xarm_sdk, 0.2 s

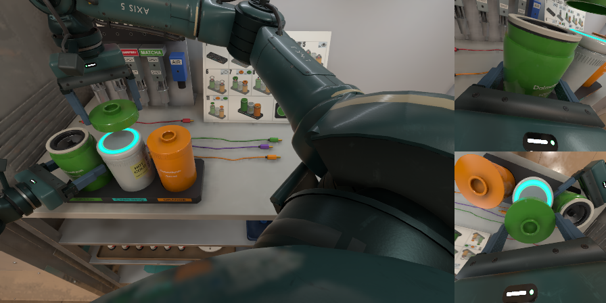R 515 -171 219, -1 0 -100, 30 95 0, 94. L 578 -78 84, 21 -97 -14, -98 -21 0, 92. Base. Head -48 46. Camera 84 -60 477, 47 -52 -72, -74 -67 0
right.set_servo_cartesian([515.3, -171.2, 219.3, -179.9, -0.3, 162.5])
right.set_gripper_position(728)
left.set_servo_cartesian([577.7, -78.4, 83.5, 179.4, -82.0, -77.4])
left.set_gripper_position(714)
base.move(0.0, 0.0, 0.0)
head.move(-47.7, 45.7)

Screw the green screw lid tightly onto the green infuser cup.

right.set_servo_cartesian([548.9, -119.1, 208.3, -180.3, 0.0, 175.0])
right.set_gripper_position(654)
left.set_servo_cartesian([577.6, -78.2, 84.4, 179.4, -82.1, -77.5])
left.set_gripper_position(634)
head.move(-47.6, 45.7)
